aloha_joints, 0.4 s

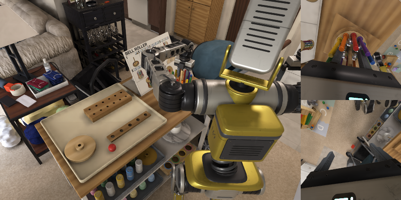R joints 46 85 -20 126 -77 113 -139, 298 -358 294, 0 0 -100, 0 100 0, 110. L joints 85 20 -93 66 -92 84 16, 547 112 133, 0 0 -100, -51 -86 0, 42. Torso joints 393. Base. Camera -483 281 858, 74 2 -67, 3 -100 0
[1.489, 0.351, -1.621, 1.160, -1.610, 1.470, 0.283, 0.38, 0.796, 1.481, -0.347, 2.198, -1.347, 1.970, -2.419, 1.00, 0.393, 0.000, 0.000, 0.000]

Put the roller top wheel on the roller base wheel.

[1.579, 0.362, -1.581, 1.183, -1.561, 1.569, 0.291, 0.38, 0.796, 1.481, -0.347, 2.198, -1.347, 1.970, -2.419, 1.00, 0.393, 0.000, 0.000, 0.000]
